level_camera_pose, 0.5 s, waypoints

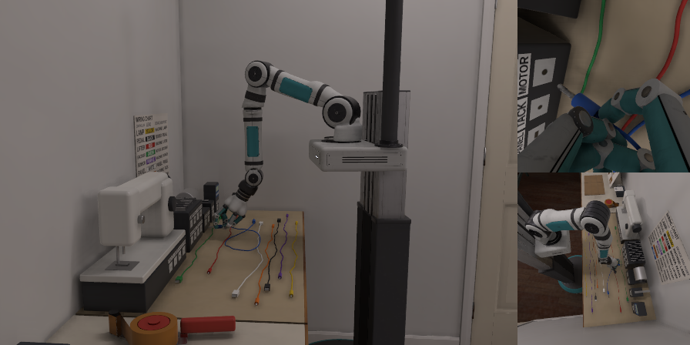R -151 516 1828, -53 85 4, 63 42 -65, 16, tips 0 19 119, 8 -3 132, -14 -14 92, -6 7 131, -27 -9 146. Base. Camera 561, 0 15 99, 100 0 0
R462629707447585504563542435016t500500500i500500500m500500500r500500500l500500500 B500500500

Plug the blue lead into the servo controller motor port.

R460630708447585505563543435019t500509487i495503497m502497501r505496495
